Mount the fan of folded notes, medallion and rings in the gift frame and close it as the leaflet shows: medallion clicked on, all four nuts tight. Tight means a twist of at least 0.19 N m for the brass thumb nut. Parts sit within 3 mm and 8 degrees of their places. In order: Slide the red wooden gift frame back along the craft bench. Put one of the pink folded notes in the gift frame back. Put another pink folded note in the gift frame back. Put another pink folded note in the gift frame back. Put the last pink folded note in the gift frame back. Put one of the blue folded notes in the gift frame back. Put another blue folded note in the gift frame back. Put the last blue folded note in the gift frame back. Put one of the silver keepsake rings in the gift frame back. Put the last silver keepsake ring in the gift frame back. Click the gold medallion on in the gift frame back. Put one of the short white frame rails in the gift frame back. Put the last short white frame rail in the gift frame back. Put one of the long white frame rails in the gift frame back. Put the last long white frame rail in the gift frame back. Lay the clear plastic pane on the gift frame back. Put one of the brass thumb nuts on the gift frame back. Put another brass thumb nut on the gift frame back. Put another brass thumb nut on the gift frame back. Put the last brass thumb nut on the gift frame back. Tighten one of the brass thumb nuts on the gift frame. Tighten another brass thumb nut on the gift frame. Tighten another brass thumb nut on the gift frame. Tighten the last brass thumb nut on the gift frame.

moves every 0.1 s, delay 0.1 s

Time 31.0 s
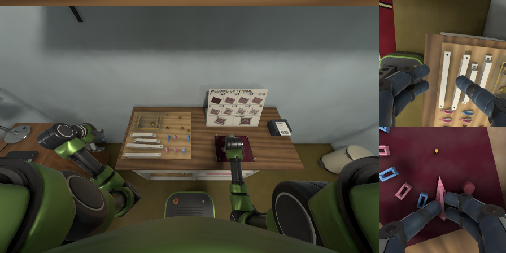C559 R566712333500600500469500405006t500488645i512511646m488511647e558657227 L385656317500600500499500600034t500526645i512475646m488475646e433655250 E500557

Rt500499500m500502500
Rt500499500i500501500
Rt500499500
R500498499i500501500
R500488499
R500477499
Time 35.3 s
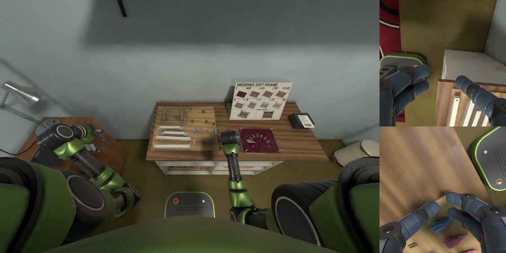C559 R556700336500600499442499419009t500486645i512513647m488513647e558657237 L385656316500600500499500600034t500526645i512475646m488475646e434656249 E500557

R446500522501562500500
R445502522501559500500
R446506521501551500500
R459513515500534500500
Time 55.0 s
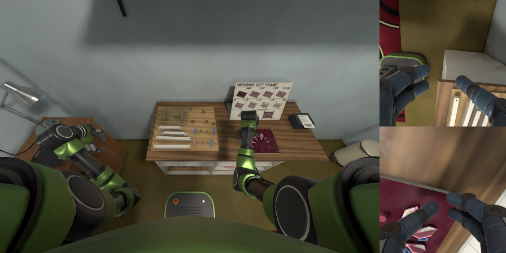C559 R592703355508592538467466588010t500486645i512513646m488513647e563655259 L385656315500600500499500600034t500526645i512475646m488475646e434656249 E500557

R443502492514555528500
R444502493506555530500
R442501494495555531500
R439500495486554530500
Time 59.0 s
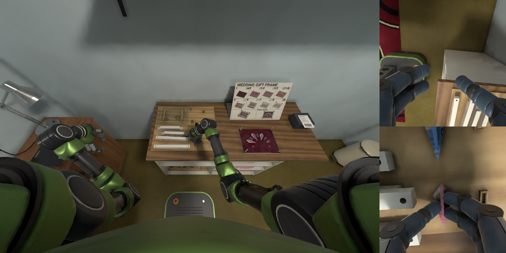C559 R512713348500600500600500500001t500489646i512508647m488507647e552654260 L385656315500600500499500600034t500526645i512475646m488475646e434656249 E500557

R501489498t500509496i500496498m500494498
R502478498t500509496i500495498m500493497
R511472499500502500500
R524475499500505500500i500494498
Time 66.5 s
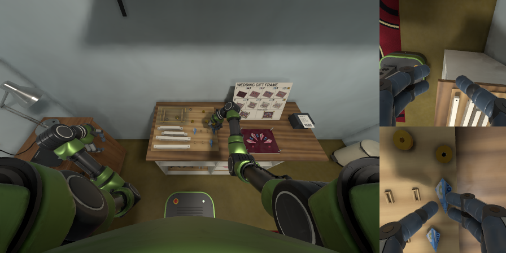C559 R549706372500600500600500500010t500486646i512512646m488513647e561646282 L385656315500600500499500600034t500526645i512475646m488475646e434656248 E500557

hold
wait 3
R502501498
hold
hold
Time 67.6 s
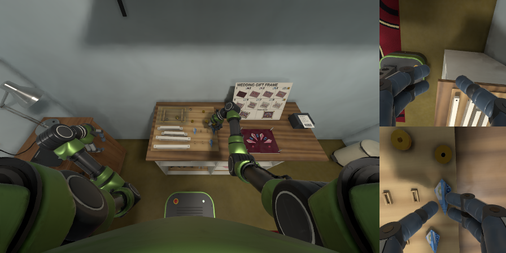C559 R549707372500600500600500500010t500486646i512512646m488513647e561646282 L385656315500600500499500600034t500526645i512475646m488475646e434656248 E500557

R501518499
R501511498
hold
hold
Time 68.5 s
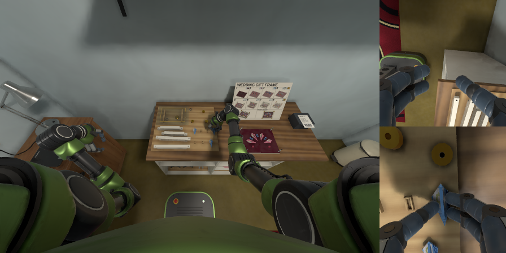C559 R550713372500600500600500500003t500490646i512510646m488510647e561645283 L385656315500600500499500600034t500526645i512475646m488475646e434656248 E500557

Rt500505500i500495500m500495500
Rt500502499i500499500m500499499
Rt500505497i500497498m500496498
R500494498t500508495i500495497m500494497
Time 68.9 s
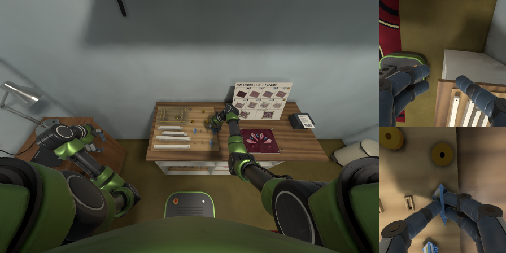C559 R550713372500600500600500500001t500491646i512509647m488509647e561645283 L385656315500600500499500600034t500526645i512475646m488475646e434656248 E500557

R500482499t500509496i500494497m500493497
R507474498500501500500
R518473495500503500500
R537480491500507500500
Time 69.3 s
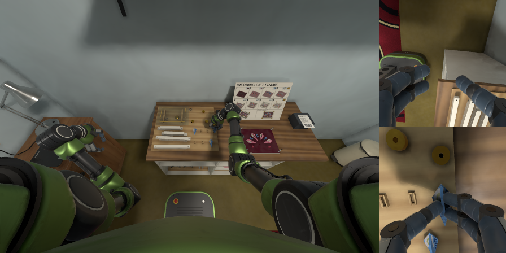C559 R552706372500600500600500499000t500492645i512509646m488509647e562646281 L385656315500600500499500600034t500526645i512475646m488475646e434656248 E500557

R558489488500512501500
R574495486500517500500
R582499484500521500500
R584500483500524500500
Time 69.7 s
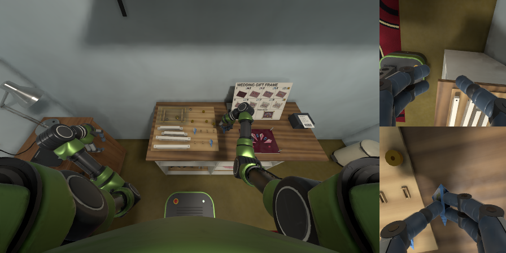C559 R574703368500600501598500481000t500492645i512509646m488509647e569647277 L385656315500600500499500600034t500526645i512475646m488475646e434656248 E500557

R584501483500526500500
R584500483500527499500
R584500483500526499500
R584500483500525499500
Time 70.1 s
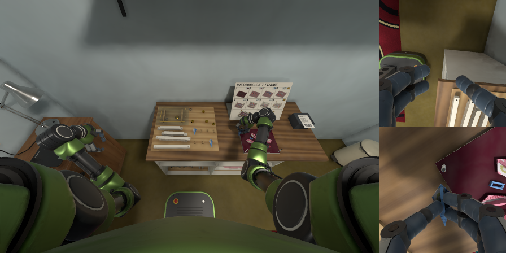C559 R604703363500600501587501451000t500492645i512509646m488509647e578647274 L385656315500600500499500600034t500526645i512475646m488475646e433656248 E500557

R584500483500524499500
R581500483500521499500
R578500484500517499500
R565502486500512499500
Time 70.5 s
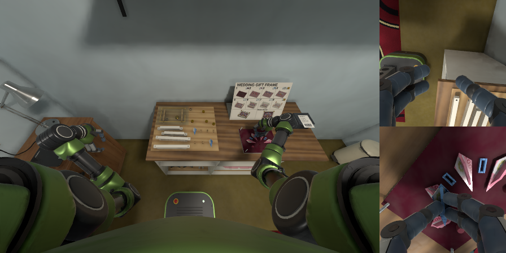C559 R632703358500600500572500430000t500492645i512509646m488509647e590643275 L385656315500600500499500600034t500526645i512475646m488475646e433656248 E500557

R547506489
R527508493
hold
R503502497
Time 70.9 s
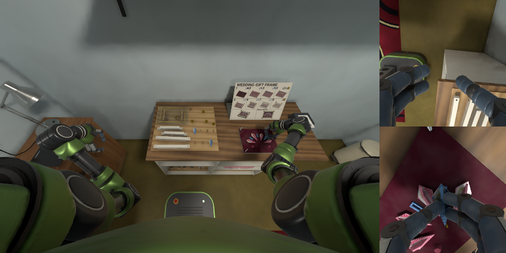C559 R645705355500600500568500426000t500492645i512509646m488509647e597638277 L385656315500600500499500600034t500526645i512475646m488475646e433656248 E500557

hold
hold
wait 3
R497500499
hold
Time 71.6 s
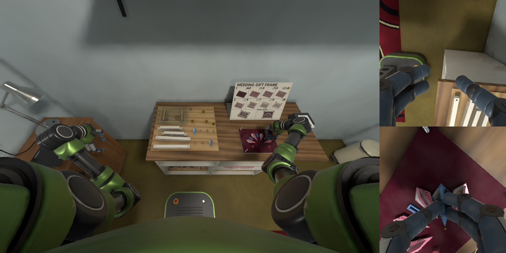C559 R646705355501600500568500426000t500492645i512509646m488509647e597639277 L385656315500600500499500600034t500526645i512475646m488475646e433656248 E500557

hold
hold
hold
R499506498500500501500
R499513498
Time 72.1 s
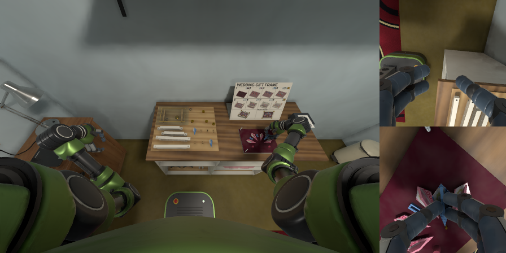C559 R645706355501600500568500426000t500492645i512509646m488509647e597639277 L385656315500600500499500600034t500526645i512475646m488475646e433656248 E500557

R499516498
R499515498
hold
hold
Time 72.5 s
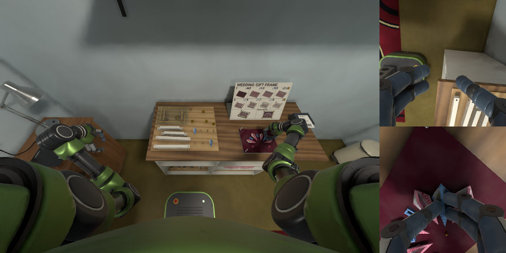C559 R645711355500600500568500426000t500492645i512509646m488509647e598637278 L385656315500600500499500600034t500526645i512475646m488475646e433656248 E500557

R498501498
hold
hold
Rt500505498i500495498m500494498
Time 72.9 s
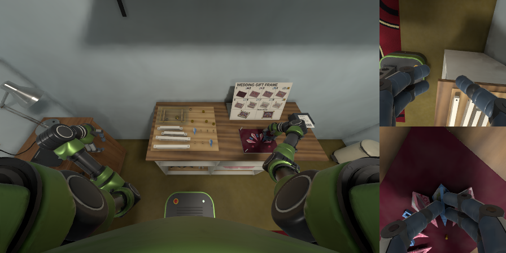C559 R645712355500600500568500426000t500492645i512509646m488509647e598637278 L385656315500600500499500600034t500526645i512475646m488475646e433656248 E500557

Rt500502499i500498499m500498499
Rt500499500i500501500m500501500
Rt500498500i500502500m500502500
Rt500497500i500503500m500503500
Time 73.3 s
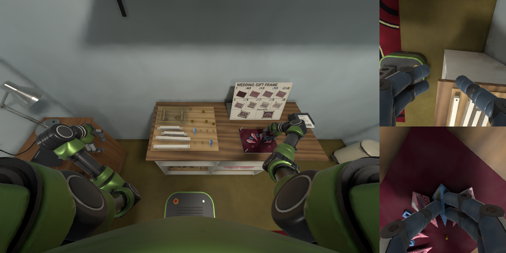C559 R645712355500600500568500426001t500491645i512510646m488509647e598638278 L385656315500600500499500600034t500526645i512475646m488475646e433656248 E500557

Rt500497500i500503500m500503500
Rt500497500i500502500
hold
hold
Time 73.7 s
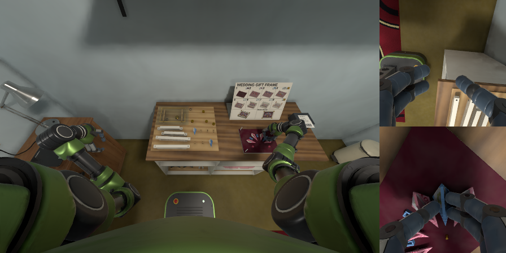C559 R645712355500600500568500426008t500487646i512513646m488513647e598638278 L385656315500600500499500600034t500526645i512475646m488475646e433656248 E500557

R499499498t500499500
R499496498
R499487498
R497479498500498500500
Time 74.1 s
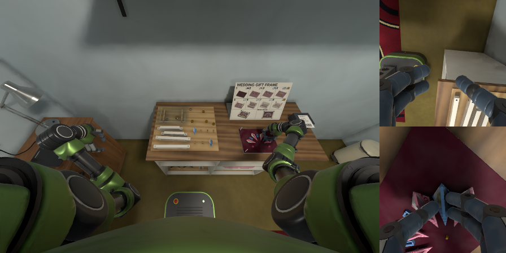C559 R645711355500600500568500426009t500486646i512513646m488513647e598638277 L385656315500600500499500600034t500526645i512475646m488475646e433656248 E500557

R486477497500491500500
R471481497501481500500
R455488495502466499500
R444495494503453497500
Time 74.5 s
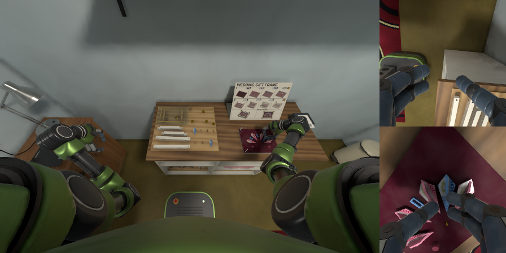C559 R639704355500600501577500437010t500486646i512513646m488513647e593641276 L385656315500600500499500600034t500526645i512475646m488475646e433656248 E500557

R440499494506445493500
R440500494510443488500
R444501493514443484500
R448501492516445480500 L499501498
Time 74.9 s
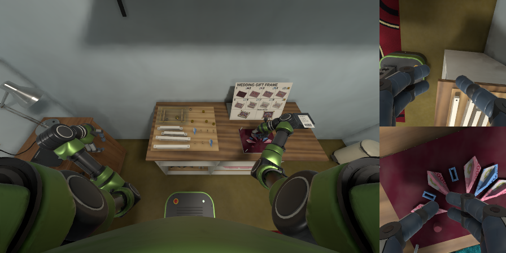C559 R620703353508599512600493496010t500486646i512513646m488513647e581648270 L385656315500600500499500600034t500526645i512475646m488475646e433656248 E500557

R454501492514446477500
R458501493512446476500
R461501495508445476500
R463501495504444476500
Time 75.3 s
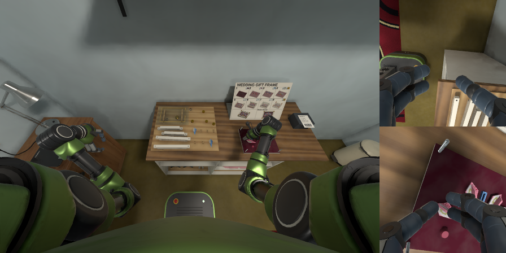C559 R604703352518591537576463553010t500486646i512513646m488513647e568654259 L385656316500600500499500600034t500526645i512475646m488475646e434656249 E500557

R465501496500444476500
R466501496496444477500
R466501496492444478500
R466501496488444479500
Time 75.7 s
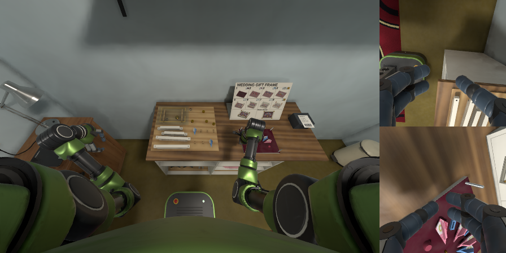C559 R592703351513586549514450585010t500486646i512513646m488513647e562656253 L385656316500600500499500600034t500526645i512475646m488475646e434656249 E500557

R465500497485444480500
R463500497482445482500
R459500498479445485500
R455500498476446487500
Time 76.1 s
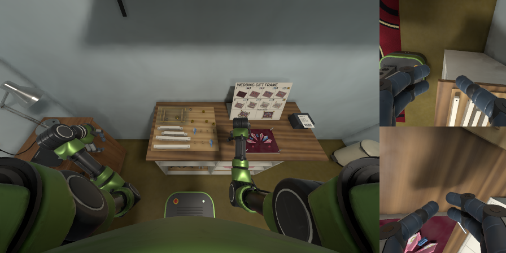C559 R579703350504592538446470579010t500486646i512513646m488513647e559656255 L385656316500600500499500600034t500526645i512475646m488475646e434656249 E500557

R448500497475446490500
R442499496475446492500
R436500495479449495500
R435501495485455497500
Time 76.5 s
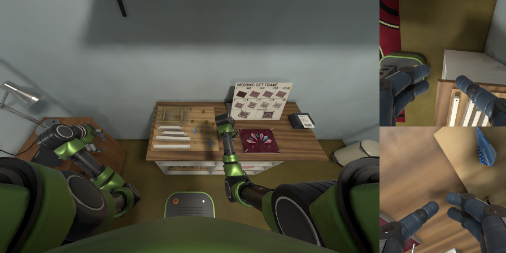C559 R560703349500599510406497533010t500486646i512513646m488513647e554654261 L385656315500600500499500600034t500526645i512475646m488475646e434656248 E500557

R447506495491470499500
R464509496
R482508497
R493505498
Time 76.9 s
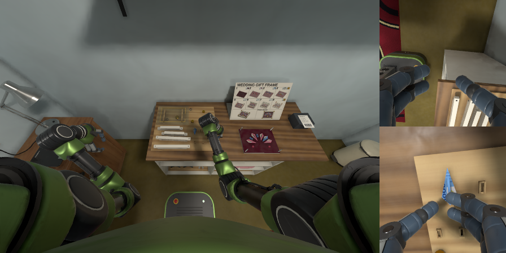C559 R543705348501600499400501500010t500486646i512513646m488513647e550654262 L385656315500600500499500600034t500526645i512475646m488475646e434656249 E500557

hold
hold
hold
hold
hold
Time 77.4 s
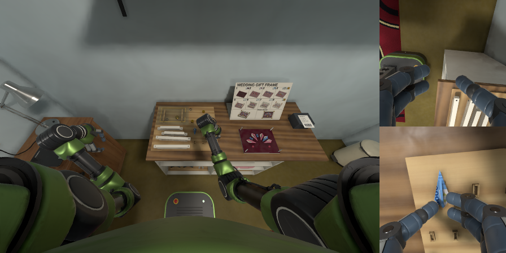C559 R542706348501600499400501500010t500486646i512513646m488513647e550654262 L385656315500600500499500600034t500526645i512475646m488475646e434656249 E500557

R502501498
hold
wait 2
R502510497
R502519495501501501500
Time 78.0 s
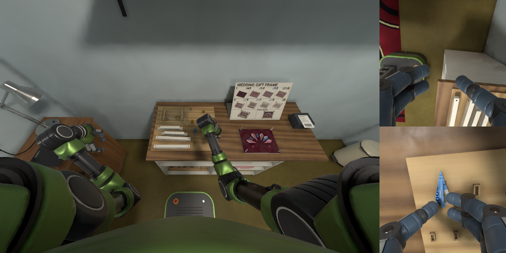C559 R542706348501600499400501500010t500486646i512513646m488513647e550654262 L385656315500600500499500600034t500526645i512475646m488475646e434656249 E500557

R502523495
R501519497
R501511498
hold
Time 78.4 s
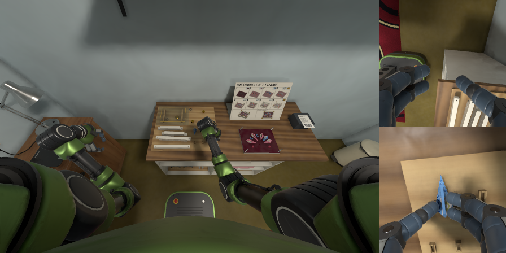C559 R542713347500600500400500501010t500486646i512513646m488513647e551654261 L385656315500600500499500600034t500526645i512475646m488475646e434656249 E500557

hold
hold
Rt500504500i500496500m500495500
Rt500505500
Rt500505500i500496500m500494500
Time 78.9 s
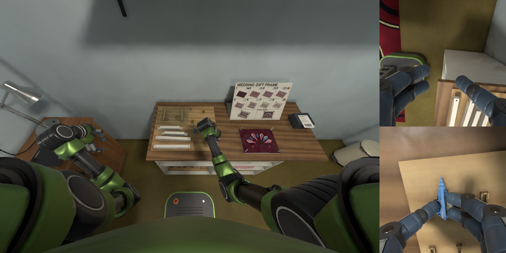C559 R542713347500600500400500501006t500488646i512511646m488511647e551654260 L385656315500600500499500600034t500526645i512475646m488475646e434656249 E500557

Rt500505500i500495500m500494500
Rt500501500i500495500m500499499
Rt500503498i500498499m500496498
R501500499t500507497i500497498m500494497
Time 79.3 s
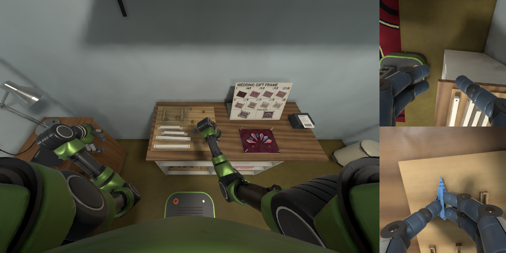C559 R542713347500600500400500501001t500490646i512508647m488509647e551654260 L385656316500600500499500600034t500526645i512475646m488475646e434656249 E500557

R501490499t500510495i500495497m500492497
R502478499t500509496
R510473500i500493497
R523475502m500492497
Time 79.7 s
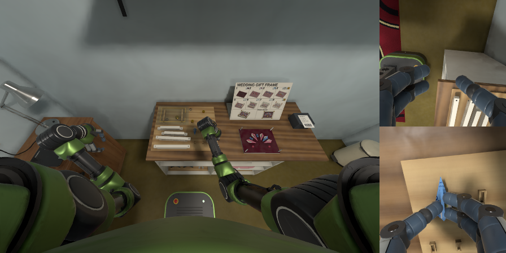C559 R543709347500600500400500501000t500492645i512509647m488508647e551654260 L385656315500600500499500600034t500526645i512475646m488475646e434656248 E500557

R543484505
R561492508
R574498510
R579500510
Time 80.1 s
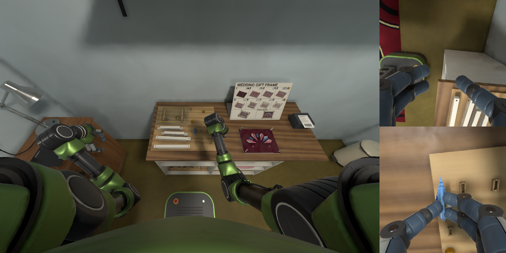C559 R555703349499600500400499501000t500492645i512509646m488508647e554654261 L385656316500600500499500600034t500526645i512475646m488475646e434656249 E500557

R581500510
R582500511
R582500511
R582501511
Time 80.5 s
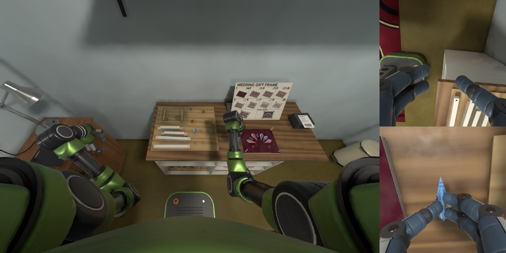C559 R586703354499600500400499501000t500492645i512509646m488508647e562653265 L385656315500600500499500600034t500526645i512475646m488475646e434656249 E500557

R581500511
R581500511
R577500510
R571501509
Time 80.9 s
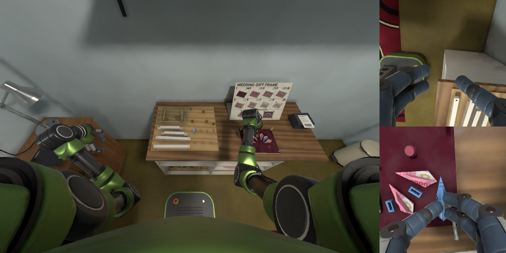C559 R614703358499600500400499501000t500492645i512509646m488508647e571649274 L385656315500600500499500600034t500526645i512475646m488475646e434656248 E500557

R554505506
R535508503
R517508501
hold
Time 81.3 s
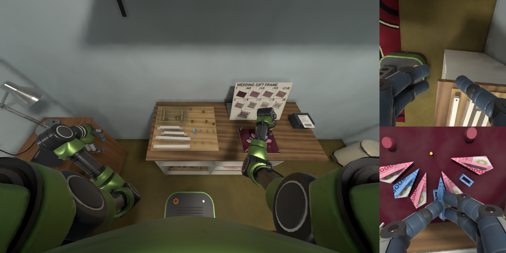C559 R632705360499600500400499501000t500492645i512509646m488508647e578645279 L385656315500600500499500600034t500526645i512475646m488475646e433656248 E500557

hold
hold
hold
hold
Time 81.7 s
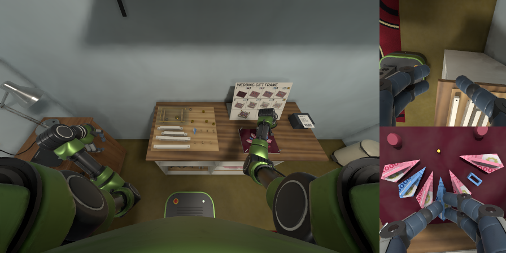C559 R633706361500600500400500501000t500492645i512509646m488508647e578645279 L385656315500600500499500600034t500526645i512475646m488475646e433656248 E500557

hold
R499500499
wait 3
R499507497500498500500
R498513496500496499500
R498518496
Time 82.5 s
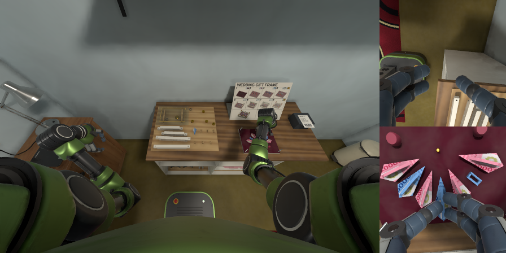C559 R632707361500600500400500499000t500492645i512509646m488508647e578645278 L385656315500600500499500600034t500526645i512475646m488475646e433656248 E500557

R499516497
hold
R500505497
hold
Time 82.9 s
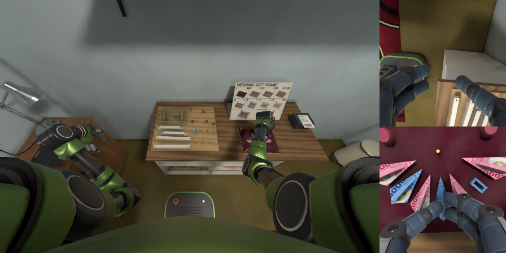C559 R632712360501600500400501497000t500492645i512509646m488508647e578645278 L385656315500600500499500600034t500526645i512475646m488475646e433656248 E500557

hold
hold
Rt500507498
Rt500503499i500496499m500496499
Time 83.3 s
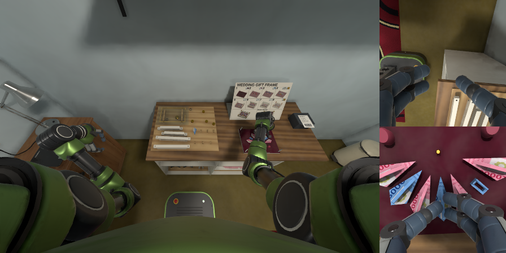C559 R632712360501600500400501497000t500492645i512509646m488508647e578645278 L385656315500600500499500600034t500526645i512475646m488475646e433656248 E500557

Rt500500499i500501500m500501500
Rt500499500i500502500m500502500
Rt500497500i500503500m500503500
Rt500496500i500504500m500504500
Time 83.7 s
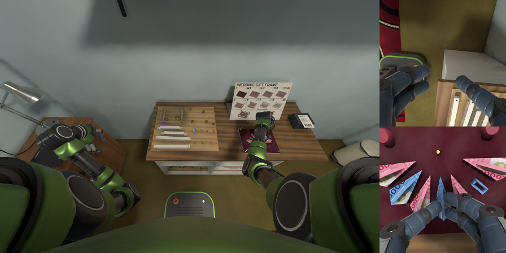C559 R632712360501600500400501497002t500490645i512510647m488510647e578645278 L385656315500600500499500600034t500526645i512475646m488475646e433656248 E500557

hold
hold
hold
Ri500502500
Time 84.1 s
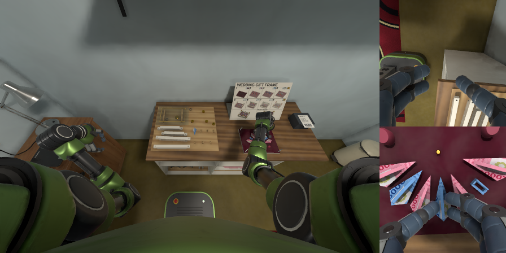C559 R632712360501600500400501497009t500487645i512512646m488513647e578645278 L385656315500600500499500600034t500526645i512475646m488475646e433656248 E500557

R500499499
R499492499i500503501
R499482499i500503501
R492477499i500500501
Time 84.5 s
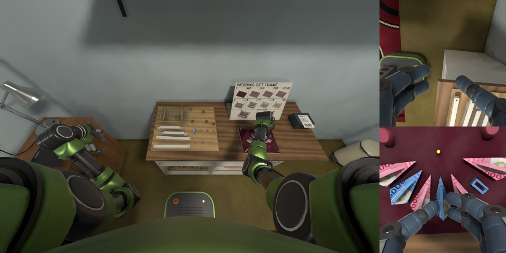C559 R632711360501600500400501497010t500486645i512513646m488513647e578645278 L385656315500600500499500600034t500526645i512475646m488475646e433656248 E500557

R481478500i500499500m500500499
R462485502
R443492504
R429497505
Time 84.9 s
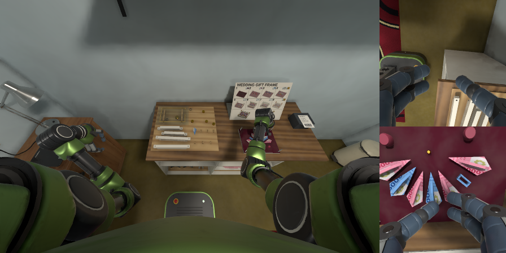C559 R624703361501600500400501497010t500486645i512514647m488513646e572647276 L385656315500600500499500600034t500526645i512475646m488475646e433656248 E500557

R422500505
R420500506500501501500
R420501506
R420501506
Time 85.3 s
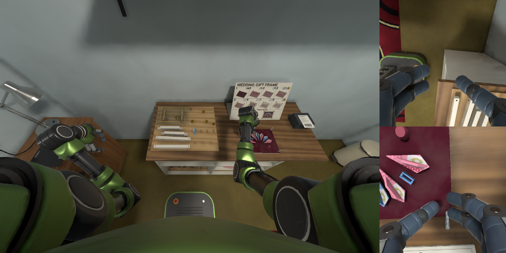C559 R597703364501600500400501498010t500486645i512514647m488513646e563649274 L385656315500600500499500600034t500526645i512475646m488475646e434656248 E500557

R419501506
R419500506499501501500
R420500506
R420500506
